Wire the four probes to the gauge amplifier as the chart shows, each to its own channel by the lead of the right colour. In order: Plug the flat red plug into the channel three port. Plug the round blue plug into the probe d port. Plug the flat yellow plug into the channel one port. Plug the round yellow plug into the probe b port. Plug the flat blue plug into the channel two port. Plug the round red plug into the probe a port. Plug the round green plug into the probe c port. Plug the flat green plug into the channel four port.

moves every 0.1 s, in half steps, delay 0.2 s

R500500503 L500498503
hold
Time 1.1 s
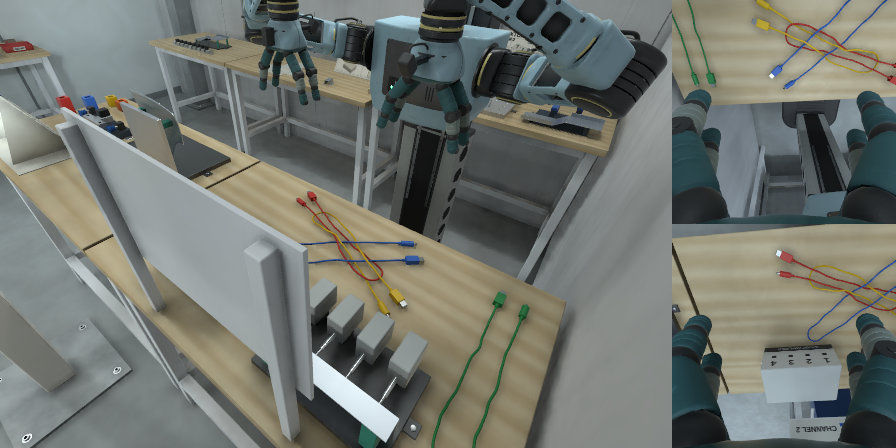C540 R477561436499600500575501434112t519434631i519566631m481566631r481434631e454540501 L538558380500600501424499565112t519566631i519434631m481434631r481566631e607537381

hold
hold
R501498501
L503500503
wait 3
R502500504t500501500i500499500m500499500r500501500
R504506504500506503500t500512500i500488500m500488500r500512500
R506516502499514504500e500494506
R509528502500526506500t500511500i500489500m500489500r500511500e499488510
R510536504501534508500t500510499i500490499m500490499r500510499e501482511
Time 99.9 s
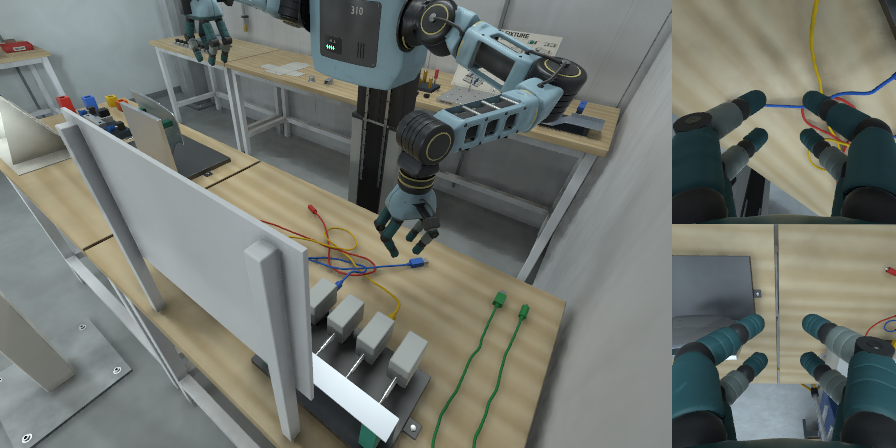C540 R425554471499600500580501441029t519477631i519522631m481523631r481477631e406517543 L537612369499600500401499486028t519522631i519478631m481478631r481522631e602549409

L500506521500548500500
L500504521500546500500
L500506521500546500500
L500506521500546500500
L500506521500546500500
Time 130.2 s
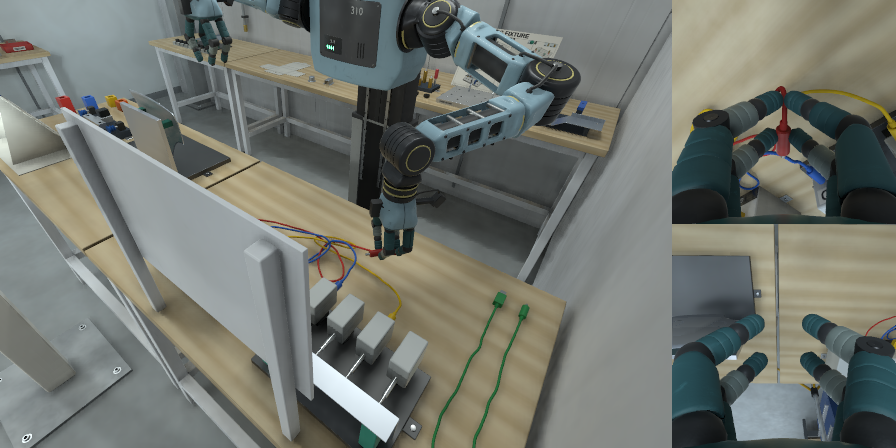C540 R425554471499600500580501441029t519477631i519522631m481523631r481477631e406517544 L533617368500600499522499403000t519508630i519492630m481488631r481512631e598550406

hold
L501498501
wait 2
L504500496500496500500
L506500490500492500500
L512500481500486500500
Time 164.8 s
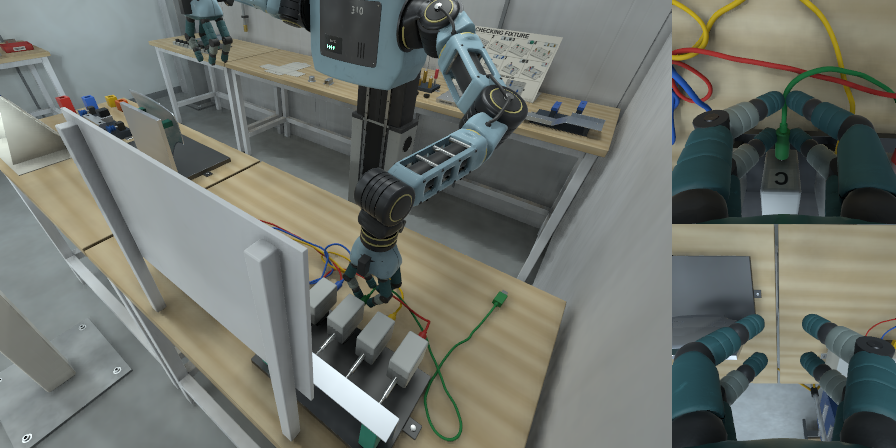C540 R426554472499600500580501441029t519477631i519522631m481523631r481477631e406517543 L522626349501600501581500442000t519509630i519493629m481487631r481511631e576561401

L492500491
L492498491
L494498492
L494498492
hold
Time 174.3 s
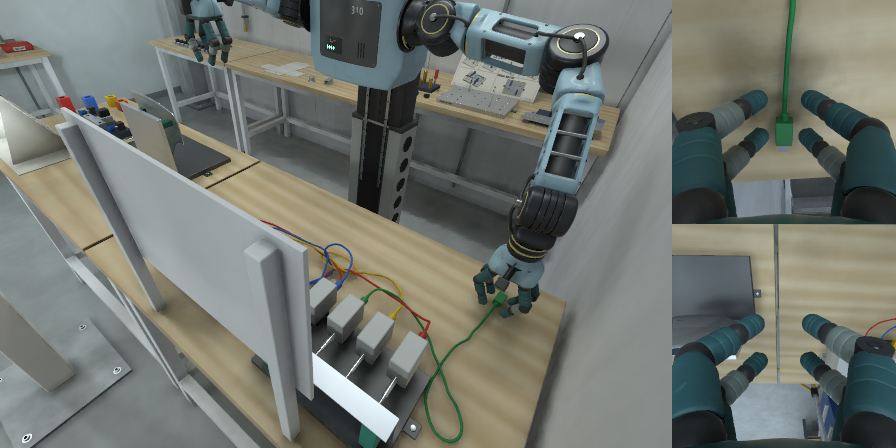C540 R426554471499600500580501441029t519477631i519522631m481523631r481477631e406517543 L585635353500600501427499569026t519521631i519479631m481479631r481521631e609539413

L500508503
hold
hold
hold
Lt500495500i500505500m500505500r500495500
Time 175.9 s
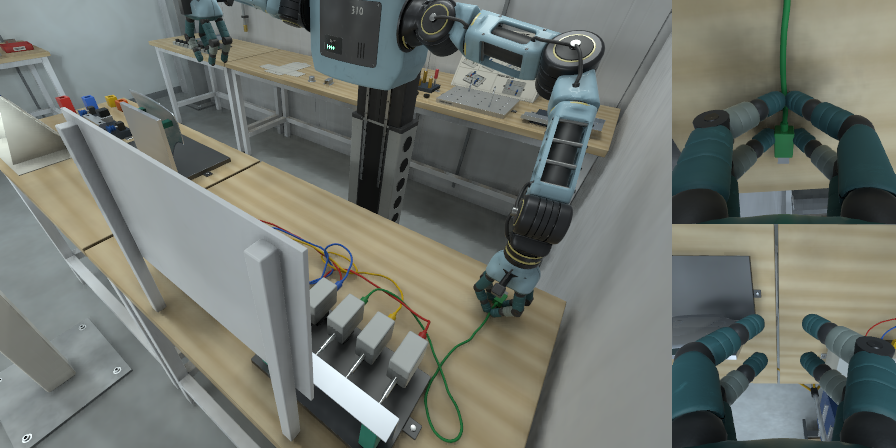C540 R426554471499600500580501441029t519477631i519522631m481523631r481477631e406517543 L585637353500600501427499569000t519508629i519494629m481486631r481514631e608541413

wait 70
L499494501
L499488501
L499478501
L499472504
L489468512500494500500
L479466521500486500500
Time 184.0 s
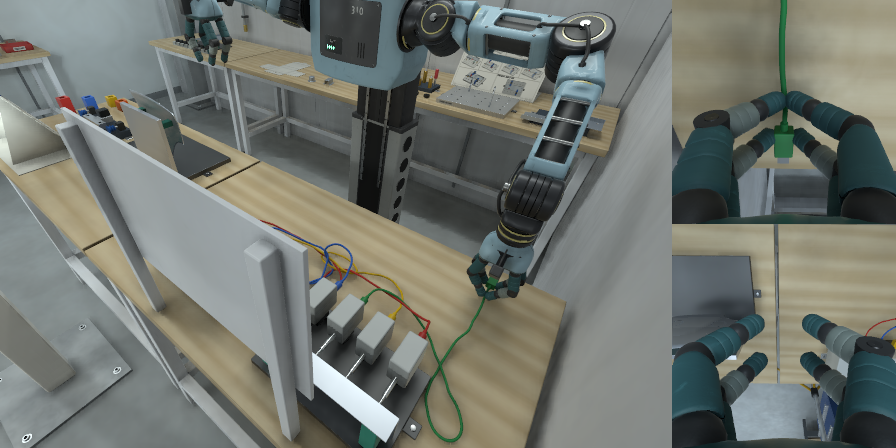C540 R426554471499600500580501441029t519477631i519522631m481523631r481477631e406517543 L579627358500600500416500555000t519508629i519494629m481486631r481514631e611533415

L451474537500456500500
L451478537500456500500
L450482536500456500500
L450484536501454501500
L450486536501454501500
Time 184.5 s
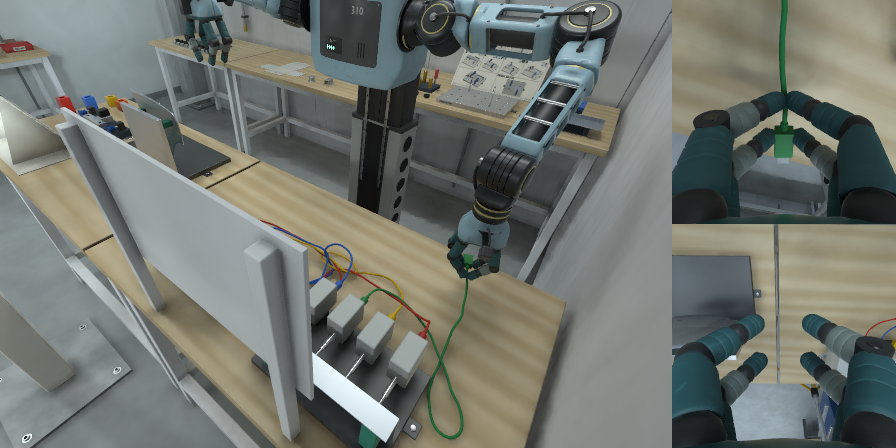C540 R426554471499600500580501441029t519477631i519522631m481523631r481477631e406517543 L569622365500600500403500525000t519508629i519494629m481486631r481514631e612529417

L453486538501454501500
L456484538500454500500
L456484538500454500500
L454486537500456500500
L451486537501456501500
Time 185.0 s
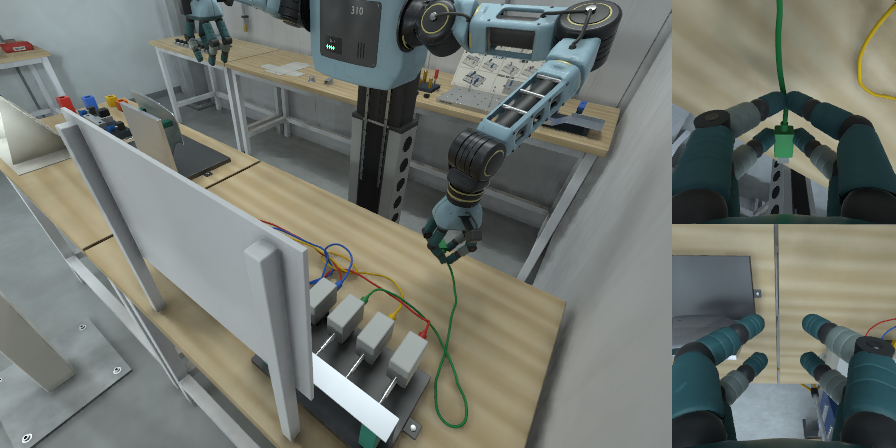C540 R426554471499600500580501441029t519477631i519522631m481523631r481477631e406517543 L559619373499600500400499491000t519508629i519494628m481486631r481514631e612529416

L450486536501454501500
L450484536500454500500
L450486536500454500500
L448488537500454500500
L447490539500454500500
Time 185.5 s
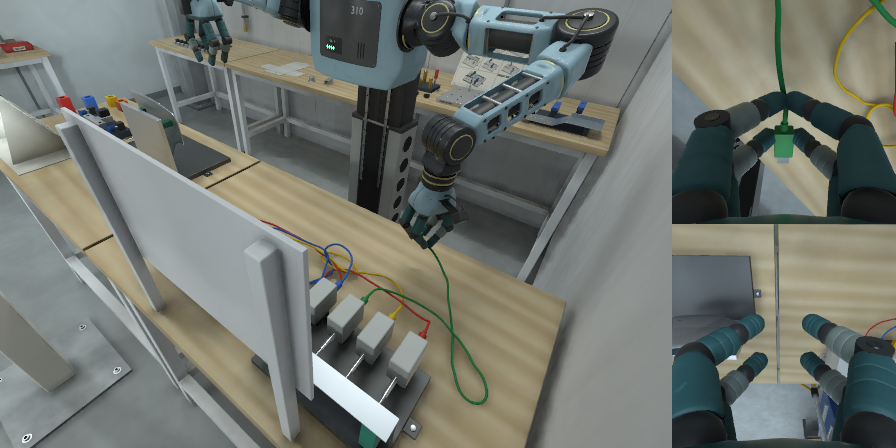C540 R425554471499600500580501441029t519477631i519522631m481523631r481477631e406517543 L548616380499600500409499458000t519508629i519494628m481486631r481514631e611533415

L444492539500456500500
L440492538500456500500
L437494538501454501500e472542478
L436494539501454501500
L433494540500454500500
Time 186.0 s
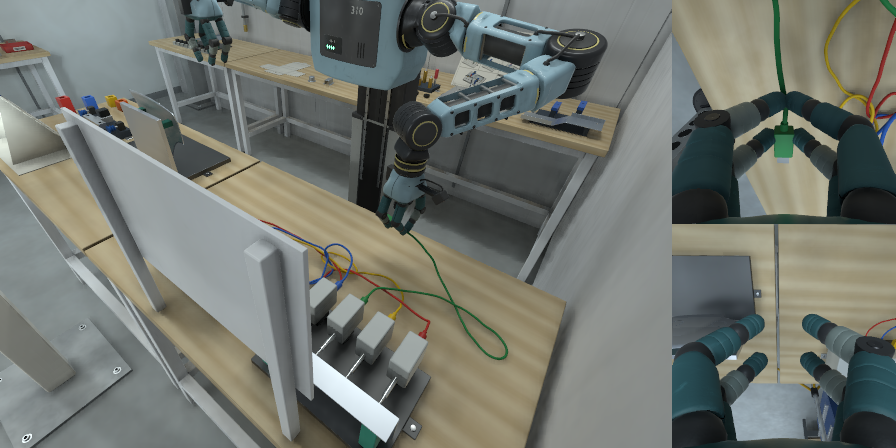C540 R425554471499600500580501441029t519477631i519522631m481523631r481477631e406517543 L534614389499600500431499427000t519508629i519494628m481486631r481514631e606541411

L430494540500456500500
L432496538500456500500
L433496537500454500500
L433498537499454501500
L433498537499454501500
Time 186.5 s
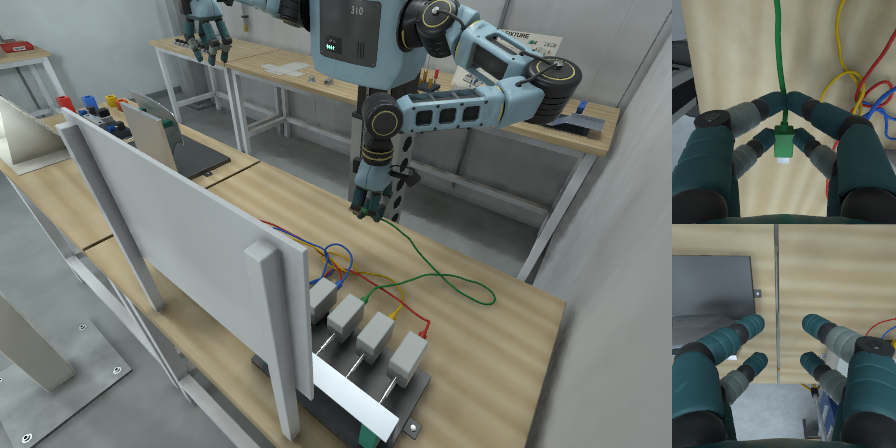C540 R425554471499600500580501441029t519477631i519522631m481523631r481477631e406517543 L520614397500600500460500408000t519508629i519495628m481486631r481514631e596552406

L432498538500454500500
L433496537500454500500
L433494537500456500500
L434492535499456501500
L433492537499456501500
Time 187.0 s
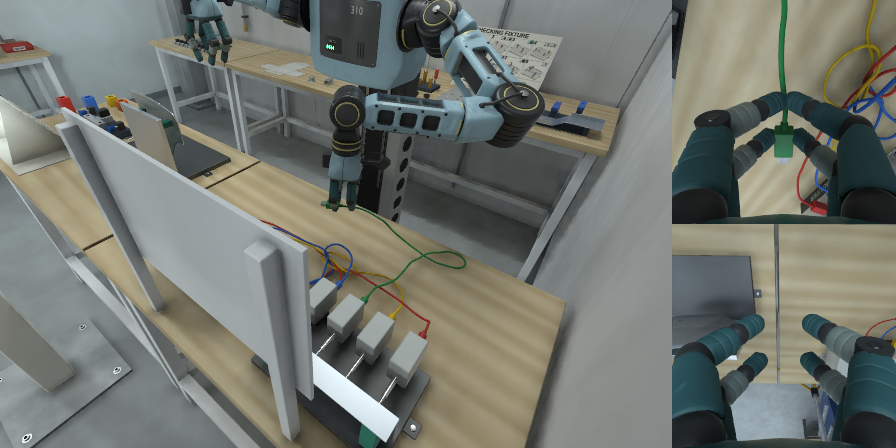C540 R425554471499600500580501441029t519477631i519522631m481523631r481477631e406517543 L506613404500600499490499401000t519508629i519495628m481486631r481514631e582562403

L436494537501456501500
L455496527501470501500
L477496514
L495498506499496501500
hold
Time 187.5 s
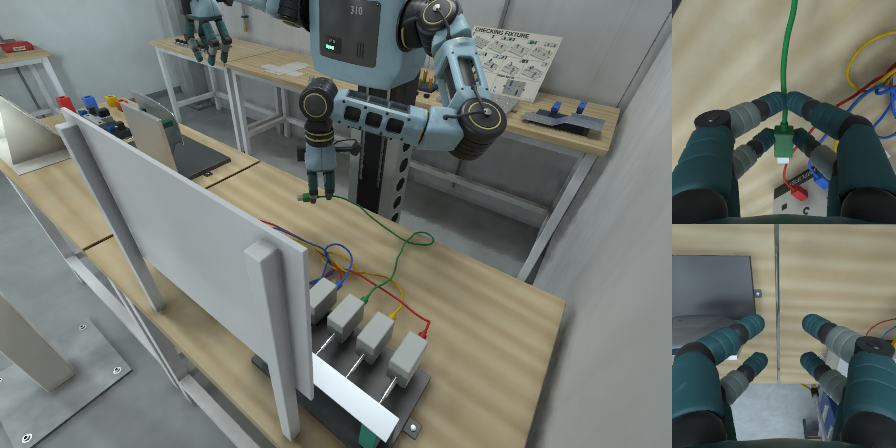C540 R425554471499600500580501441029t519477631i519522631m481523631r481477631e406517544 L494612410500600499516499401000t519508629i519495628m481486631r481514631e570568403

hold
L503498500500500500500
L495500503500496500500
L472500510500482500500
L452502519500468500500
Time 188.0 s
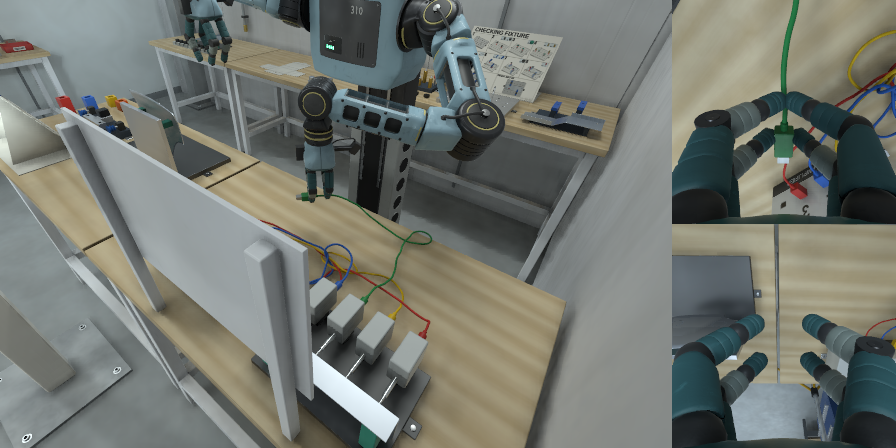C540 R425554471499600500580501441029t519477631i519522631m481523631r481477631e406517544 L494612410500600499517499402000t519508629i519495628m481486631r481514631e569568403

L435504522500462500500
L431504524500464500500
L429506520500466500500e425508509
L429506520499466501500e428496506
L429508517499466501500
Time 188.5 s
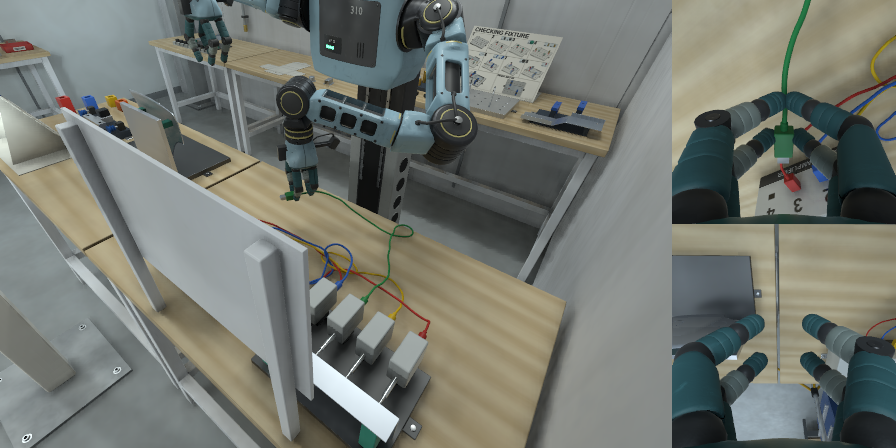C540 R425554471499600500580501441029t519477631i519522631m481523631r481477631e406517543 L480613415501600500543499410000t519508629i519495628m481486631r481514631e555572405

L427508516499466501500
L429510514499466501500
L428510511499466501500
L431512508499466501500
L434516505500468503500
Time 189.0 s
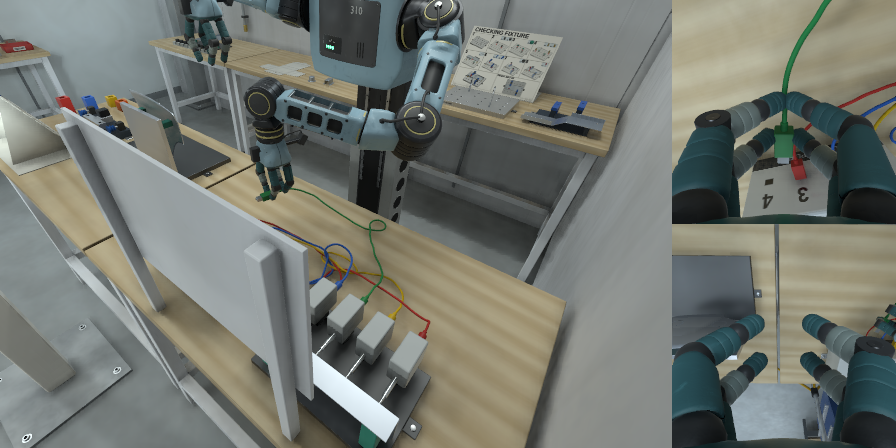C540 R425554471499600500580501441029t519477631i519522631m481523631r481477631e406517544 L465616418501600499563498422000t519508629i519495628m481486631r481514631e540571409

L439522497500472503500
L446526492499476501500
L452528487499482501500
L459526485497486503500
L466522484
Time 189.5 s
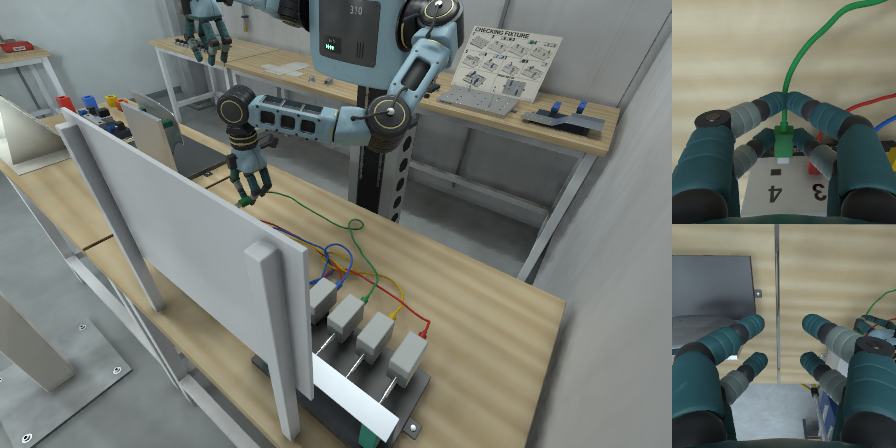C540 R425554472499600500580501441029t519477631i519522631m481523631r481477631e406517544 L452621417502600500577498437000t519508629i519495628m481486631r481514631e527570415

L475518486
L485510490
hold
hold
hold
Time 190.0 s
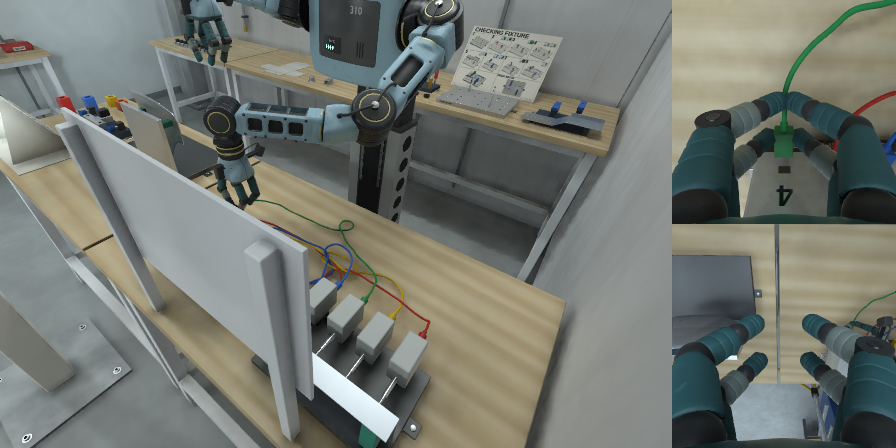C540 R425554472499600500580500441029t519477631i519522631m481523631r481477631e406517544 L446624415501600499580499440000t519508629i519495628m481486631r481514631e522569418

hold
hold
hold
L504500501
L506500500
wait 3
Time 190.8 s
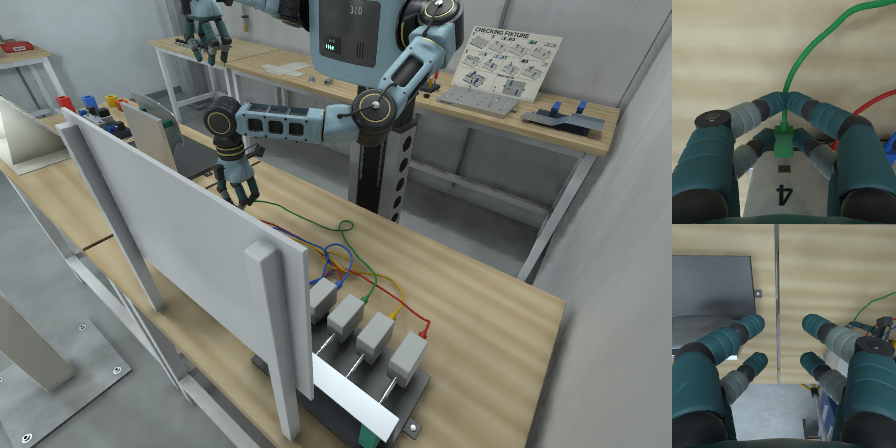C540 R425554472499600500580500441029t519477631i519522631m481523631r481477631e406517544 L446624415500600499580499439000t519508629i519495628m481486631r481514631e523569418

L498502496500498500500
L497504492
L494502489499498499500
L494500489
L495498490
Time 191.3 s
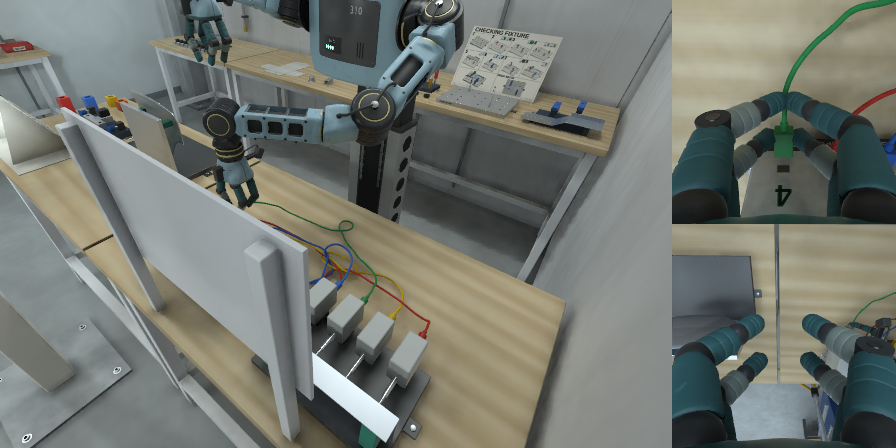C540 R425554472499600500580500441029t519477631i519522631m481523631r481477631e406517544 L446625413501600499580498440000t519508629i519495628m481486631r481514631e522569418

L495498493
L497498495
L497498495
L500498494
L500498494
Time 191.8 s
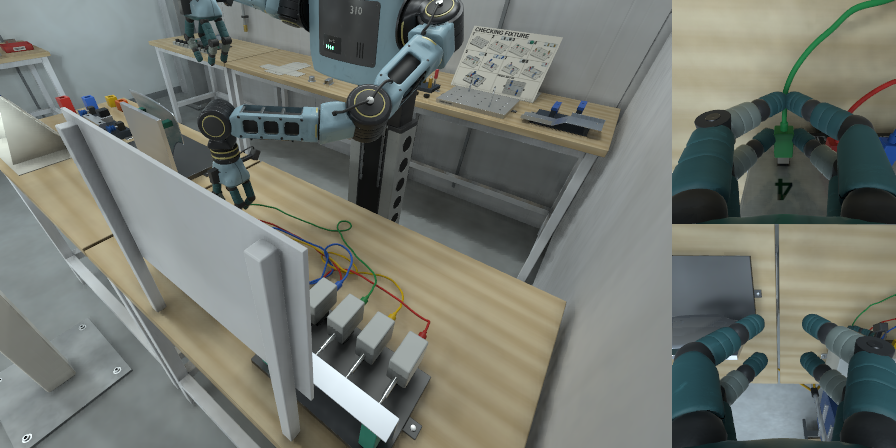C540 R425554472499600500580500441029t519477631i519522631m481523631r481477631e406517544 L444625412501600498580498440000t519508629i519495628m481486631r481514631e520567419

L498498496
L498498496
L498498496
L500498494
L498498493
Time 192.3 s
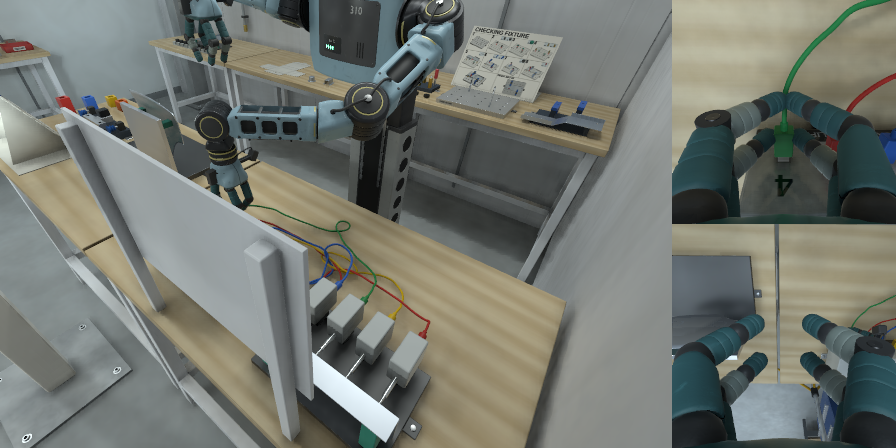C540 R425554472499600500580500441029t519477631i519522631m481523631r481477631e406517544 L443625411501600498580498440000t519508629i519495628m481486631r481514631e519566420

hold
hold
hold
hold
L501500496
L500500494
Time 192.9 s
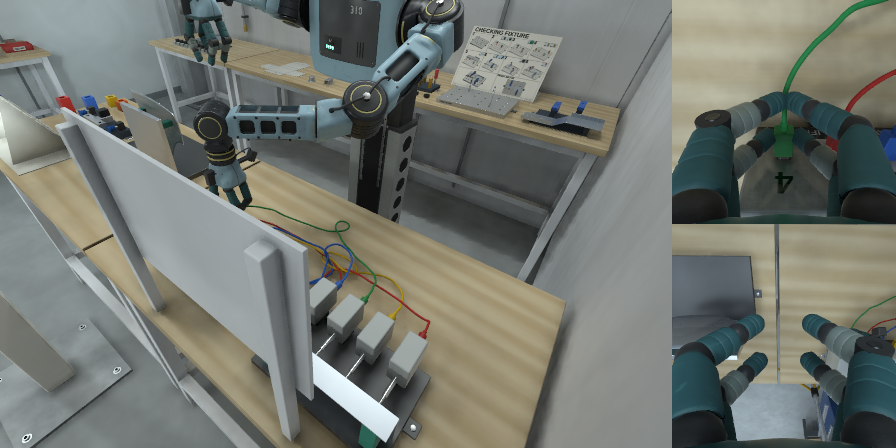C540 R425554472499600500580500441029t519477631i519522631m481523631r481477631e406517544 L443625410502600498580498440000t519508629i519495628m481486631r481514631e518566420

L498498493
L497498492
L495498490
L495500490
L494500489
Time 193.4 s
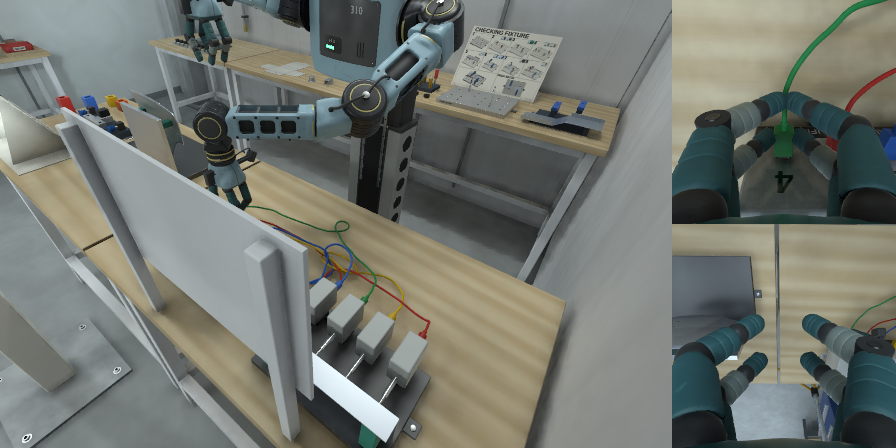C540 R425554472499600500580500441029t519477631i519522631m481523631r481477631e406517544 L442625410502600499580498440000t519508629i519495628m481486631r481514631e517565421

hold
L495498488
L495498490
L495498490
Lr500467480
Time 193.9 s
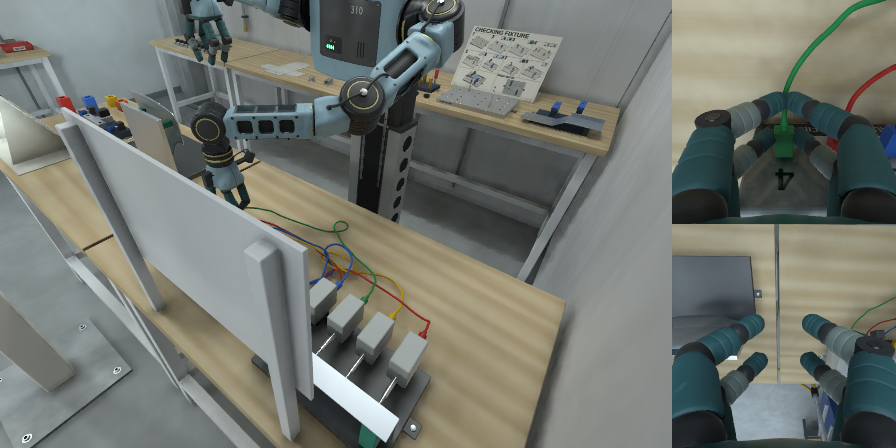C540 R425554472499600500580500441029t519477631i519522631m481523631r481477631e406517543 L441625409502600499580498440000t519508629i519495628m481486631r481514631e516564421

hold
hold
L498498493
L501498496
L503498500
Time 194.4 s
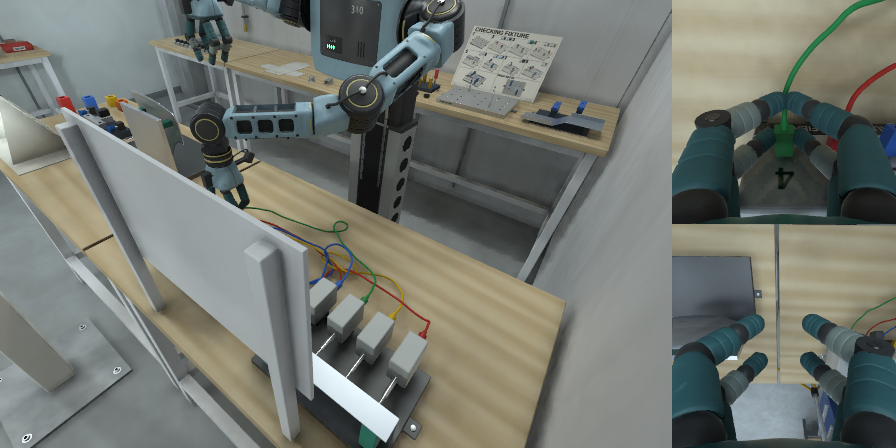C540 R425554472499600500580500441029t519477631i519522631m481523631r481477631e406517543 L441625409502600499580498440000t519508629i519495628m481487631r481514631e515564421

L504498501
L506498502
hold
L507496504
L506496505
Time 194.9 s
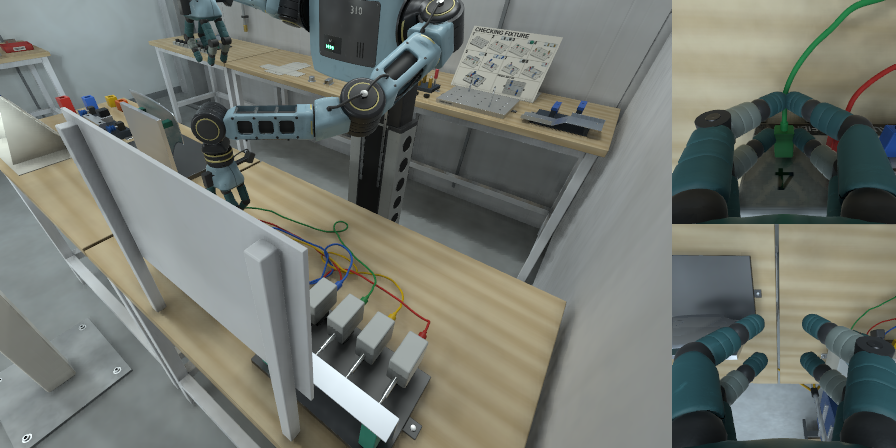C540 R425554471499600500580500441029t519477631i519522631m481523631r481477631e406517543 L442625409501600498580498440000t519508629i519495628m481486631r481514631e517565420

hold
hold
hold
L504498501i500523485r500468481
L503498500t500490495i500515491m500524488r500476487
Lt500503500i500498499m500507496r500493496
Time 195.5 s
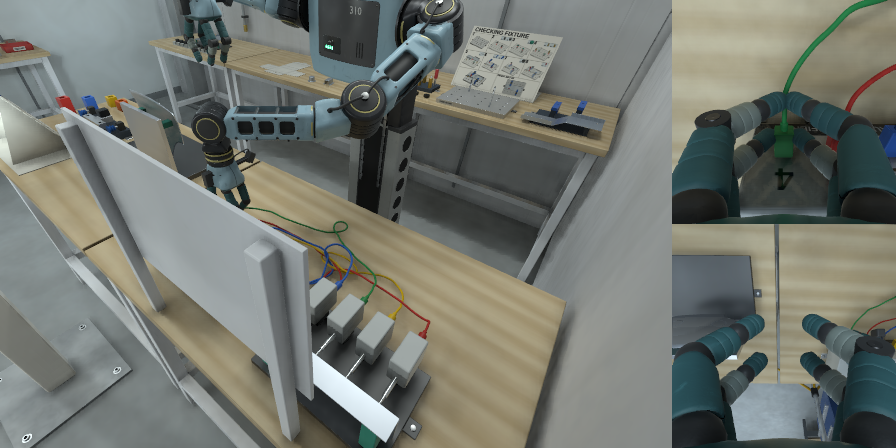C540 R425554471499600500580500441029t519477631i519522631m481523631r481477631e406517544 L442625409501600498580498440000t519508629i519495628m481486631r481514631e517565420

L503496500t500512502i500486502m500494500r500505499
L504490501t500514502i500483503m500493500r500507500
L504482504t500511502m500493500r500507500
L509470508t500505501i500493502m500496501r500504501
L512464511t500501500
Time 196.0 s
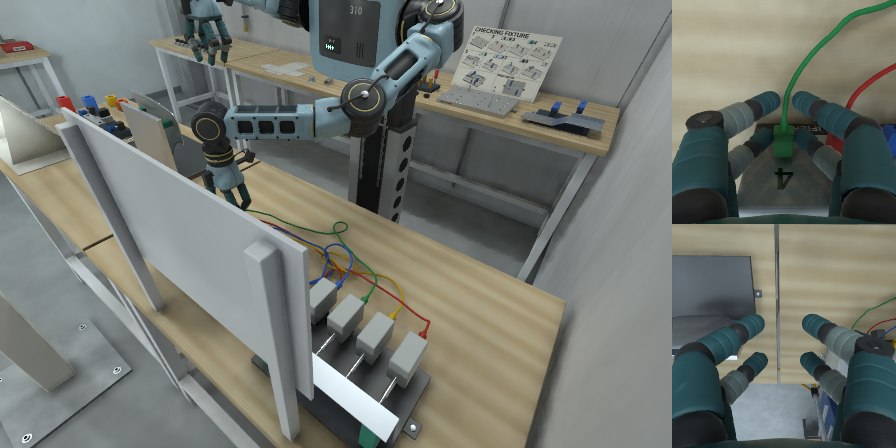C540 R425554472499600500580500441029t519477631i519522631m481523631r481477631e406517544 L442624409501600498580498440019t519519630i519483630m481481631r481519631e517565420

L510470509
Lm500501500r500499500
hold
hold
hold
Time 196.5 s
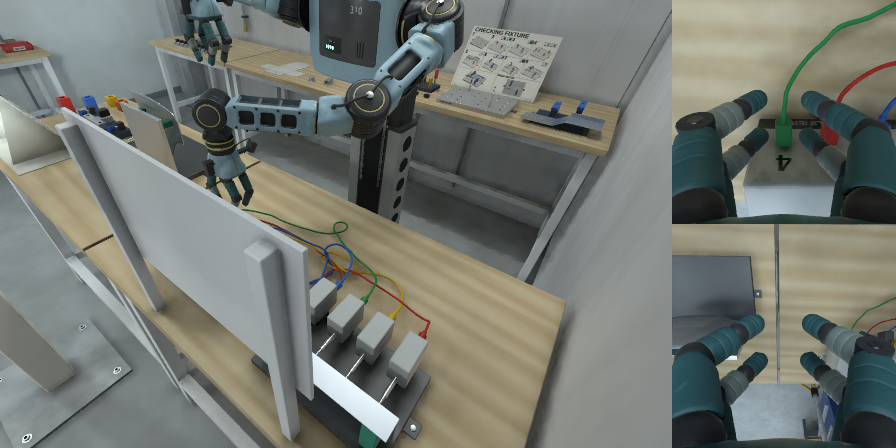C540 R425554472499600500580500441029t519477631i519522631m481523631r481477631e406517544 L443619411501600498580498440026t519521631i519479632m481479631r481521631e519565418

L517480502497500503500t500512501i500488500m500488500r500512500
L531462504496502504500t500524501i500476500m500476500r500524500
L546448503492502509500t500533500i500466500m500466500r500534500
L554444500489502509500t500526499i500473499m500472499r500528499
L561442498488502511500i500483499
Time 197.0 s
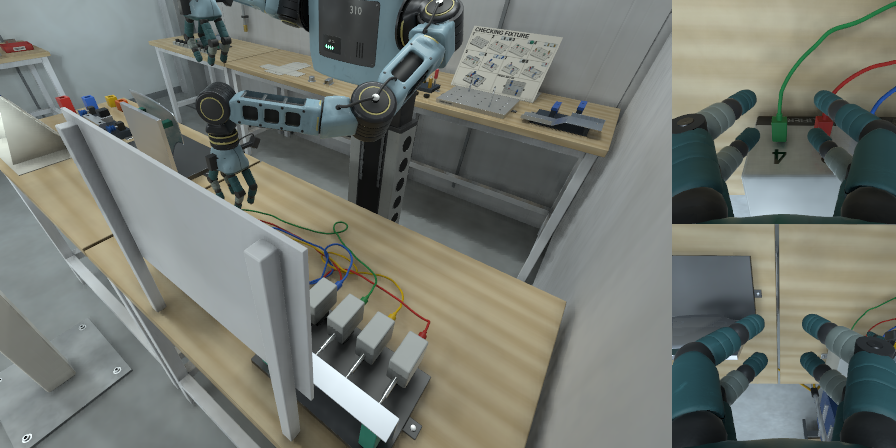C540 R425554472499600500580500441029t519477631i519522631m481523631r481477631e406517544 L448613411497600495580499440077t519548632i519454633m481455632r481545632e524566414

L566442492486502509500
L571444486486500509500
L580448480488500508500m500499500r500501500
L582454477488500508500
L585456474488500508500
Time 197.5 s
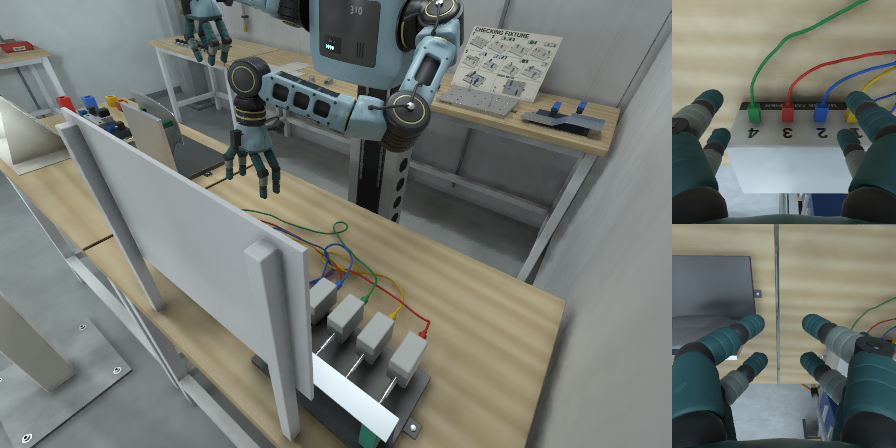C540 R425554472499600500580500441029t519477631i519522631m481523631r481477631e406517544 L462601408489598485579499439098t519557631i519443631m481443631r481557631e539566406

L586460472488500508500
L586460472489500506500
L587460471489500506500
L587460471489500506500
L587460471488500508500
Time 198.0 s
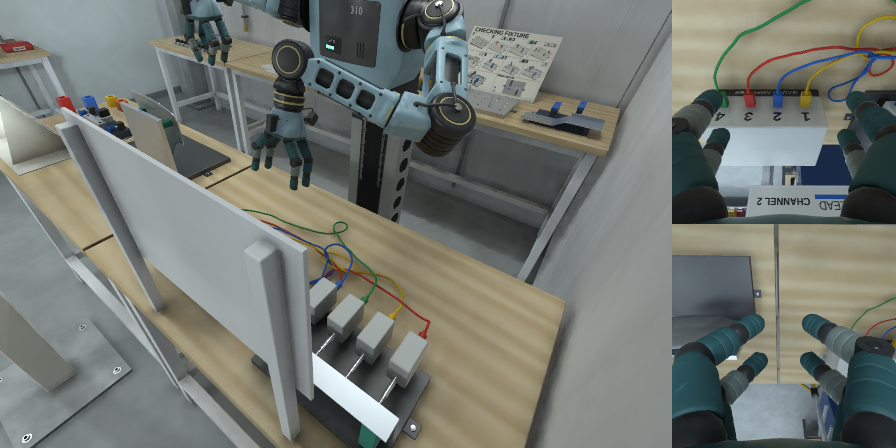C540 R425554471499600500580500441029t519477631i519522631m481523631r481477631e406517544 L478593402483596477579499439098t519557631i519443631m481443631r481557631e559564401

L587460471488500508500
L586462472488500508500
L586462472488498508500
L582464474488498508500
L578466475488500508500
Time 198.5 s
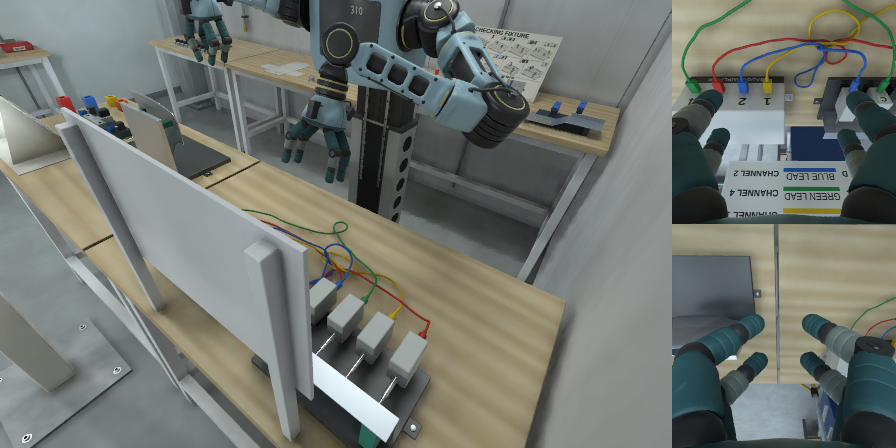C540 R425554471499600500580500441029t519477631i519522631m481523631r481477631e406517544 L496584395476592468579499439098t519557631i519443631m481443631r481557631e581557401

L571470477489500506500
L564472479491500508500
L554476481493500505500
L547478486495500503500
L532486491
